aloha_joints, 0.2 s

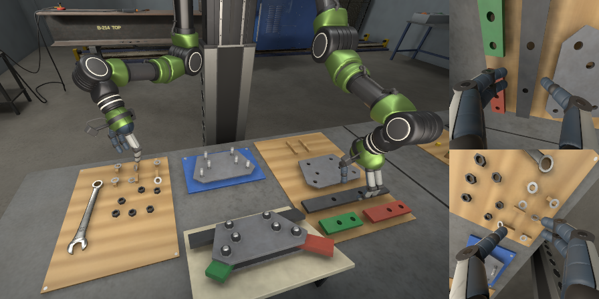R joints 52 -6 108 40 -98 101, 353 -451 108, 0 0 -100, -82 -57 0, 55, tips 0 -37 146, 12 35 146, -12 35 146. L joints -5 35 47 2 -113 4, 625 175 69, 15 0 -99, -99 1 -15, 55, tips 0 37 146, 12 -35 146, -12 -35 146. Torso joints 783. Base. Camera 909 -327 537, -73 24 -63, 29 96 4
[-0.081, 0.618, 0.814, 0.036, -1.977, 0.076, 0.43, 0.000, 0.037, 0.146, 0.012, -0.035, 0.146, -0.012, -0.035, 0.146, 0.901, -0.097, 1.891, 0.703, -1.703, 1.756, 0.44, 0.000, -0.037, 0.146, 0.012, 0.035, 0.146, -0.012, 0.035, 0.146, 0.783, 0.000, 0.000, 0.000]

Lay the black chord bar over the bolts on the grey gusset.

[-0.080, 0.633, 0.745, 0.038, -1.921, 0.071, 0.43, 0.000, 0.036, 0.146, 0.012, -0.036, 0.146, -0.012, -0.035, 0.146, 0.900, -0.095, 1.890, 0.702, -1.702, 1.757, 0.44, 0.000, -0.036, 0.146, 0.012, 0.035, 0.147, -0.012, 0.035, 0.147, 0.783, 0.000, 0.000, 0.000]
